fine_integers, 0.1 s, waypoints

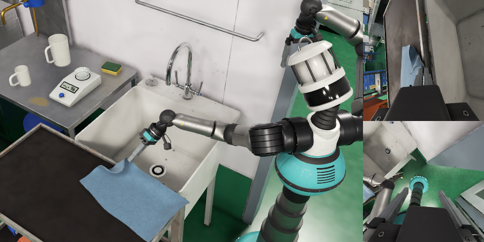R 334 -61 1287, 0 0 -100, 0 -100 0, 80. L 302 581 920, -18 69 -70, 51 -54 -66, 3. Camera -708 677 2072, 70 -21 -68, -24 -97 4
33389,-6080,128698,-31409,19,-21,8000,30202,58142,92020,-22365,-7176,-598,274

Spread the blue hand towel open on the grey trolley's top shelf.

33385,-6077,128699,-31410,17,-21,8000,30514,57854,90993,-21603,-5658,1085,3
